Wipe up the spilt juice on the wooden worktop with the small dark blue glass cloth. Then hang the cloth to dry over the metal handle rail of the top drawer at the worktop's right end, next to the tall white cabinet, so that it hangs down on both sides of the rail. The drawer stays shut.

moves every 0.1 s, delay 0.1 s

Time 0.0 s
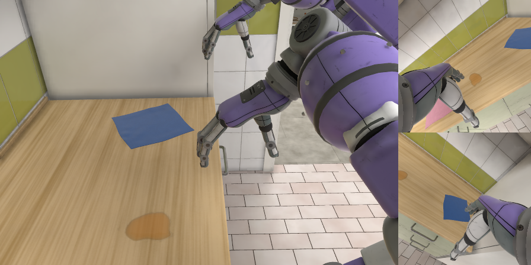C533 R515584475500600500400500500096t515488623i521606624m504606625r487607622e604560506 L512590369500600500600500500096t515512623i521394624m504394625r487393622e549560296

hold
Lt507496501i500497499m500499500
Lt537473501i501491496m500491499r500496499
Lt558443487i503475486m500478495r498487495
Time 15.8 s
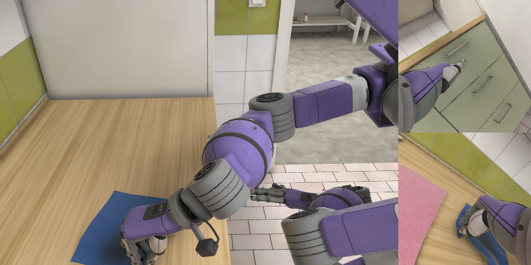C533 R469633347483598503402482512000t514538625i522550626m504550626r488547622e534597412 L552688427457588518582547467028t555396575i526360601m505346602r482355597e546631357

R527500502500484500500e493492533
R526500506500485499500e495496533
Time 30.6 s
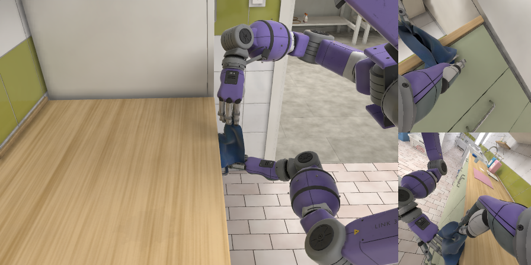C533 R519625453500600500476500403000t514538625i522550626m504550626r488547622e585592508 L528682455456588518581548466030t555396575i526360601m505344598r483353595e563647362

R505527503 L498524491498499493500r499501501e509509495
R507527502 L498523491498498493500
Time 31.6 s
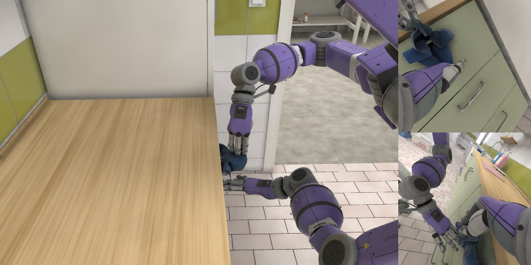C533 R526652454500600500476500403000t514538625i522550626m504550626r488547622e594594510 L530699450467593513586535464029t555396575i526359601m505345600r482355597e569653359

R500522500 Lm493505505
R499519500
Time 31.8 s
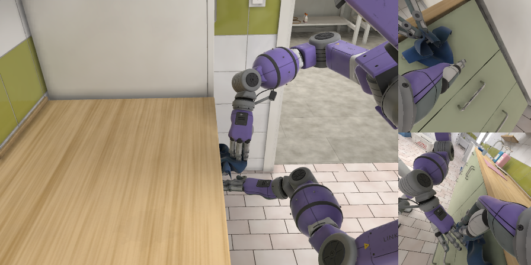C533 R527657454500600500476500403000t514538625i522550626m504550626r488547622e594595510 L530699450468594513586535464027t555396575i526359601m503349605r483355597e569653359

R499512500 Lm495503502
Lm497501501
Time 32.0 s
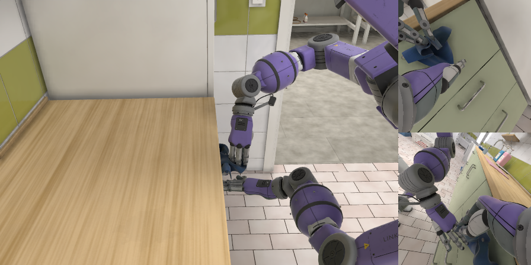C533 R527661454500600500476500403000t514538625i522550626m504550626r488547622e593596510 L530699450468594513587535464026t555396575i526359601m502351606r483355598e569652359

Lm497500500r498500500
Lm498499499
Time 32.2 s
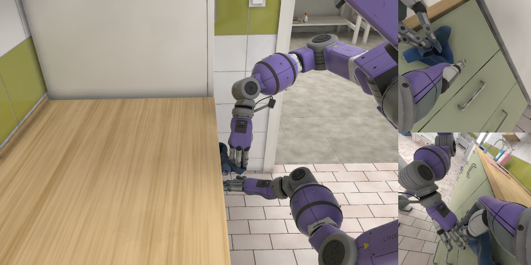C533 R527662454500600500476500403000t514538625i522550626m504550626r488547622e593596510 L530699450468594513587535464026t555396575i526359601m501351607r484355598e569652359

Lm498498498
Lm499498498r497499499
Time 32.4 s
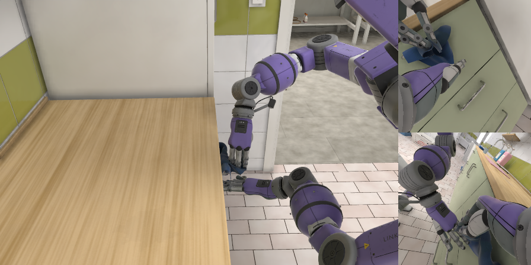C533 R527662454500600500476500403000t514538625i522550626m504550626r488547622e593596510 L530699450468594513587534464026t555396575i526359601m501351607r484355598e569652359

Lm500497497
Rt502514496i498492497m500497498
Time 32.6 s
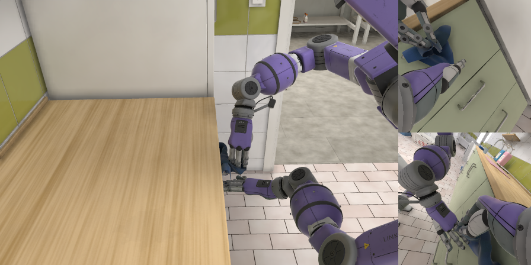C533 R527662454500600500476500403000t514538625i522550626m504550626r488547622e593596510 L530699450468594513587534464026t555396575i526359601m502351607r483355598e569653359

R500501500t501505498i499500500m500504500r499508501 Lm500497496
R500502500t501489500i500515502m500513500r499520501 Lm501496496r497499498
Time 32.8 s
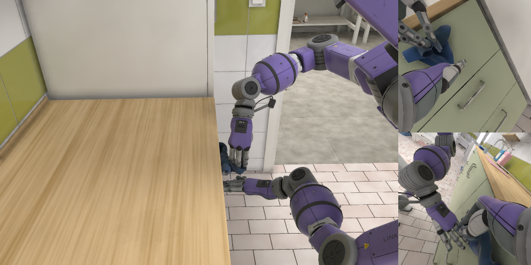C533 R527662454500600500476500403000t514538625i522550626m504550626r488547622e593596510 L530699450468594513587534464026t555396575i526359601m502351606r483355598e570653359

Rt501479500i500526500m500523500r500528500 Lm501495495
Rt501477500i500525499m500519500 Lm501494494r496499499
